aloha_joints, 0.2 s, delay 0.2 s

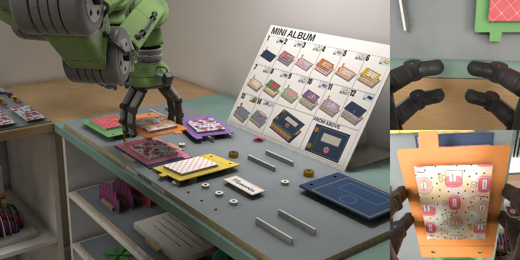R joints -43 -5 46 62 133 128 -1, 400 95 884, 3 -1 -100, -100 3 -3, 104, tips 18 -61 148, 18 60 148, -18 60 148, -18 -60 147. L joints 29 2 45 54 44 -126 14, 485 422 888, 0 0 -100, -100 1 0, 23, tips 18 20 131, 18 -19 131, -18 -19 131, -18 20 131. Torso joints 788. Base. Camera -225 -936 1277, 55 77 -32, 81 -58 1
[0.505, 0.034, 0.792, 0.934, 0.771, -2.191, 0.251, 0.18, 0.018, 0.020, 0.131, 0.018, -0.019, 0.131, -0.018, -0.019, 0.131, -0.018, 0.020, 0.131, -0.759, -0.083, 0.794, 1.085, 2.313, 2.235, -0.020, 0.83, 0.018, -0.061, 0.148, 0.018, 0.060, 0.148, -0.018, 0.060, 0.148, -0.018, -0.060, 0.147, 0.788, 0.000, 0.000, 0.000]

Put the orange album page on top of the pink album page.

[0.506, 0.035, 0.791, 0.934, 0.771, -2.190, 0.250, 0.19, 0.018, 0.020, 0.131, 0.018, -0.019, 0.131, -0.018, -0.019, 0.131, -0.018, 0.020, 0.131, -0.757, -0.074, 0.768, 1.084, 2.334, 2.202, -0.001, 0.71, 0.018, -0.051, 0.149, 0.018, 0.042, 0.149, -0.018, 0.042, 0.149, -0.018, -0.039, 0.148, 0.788, 0.000, 0.000, 0.000]
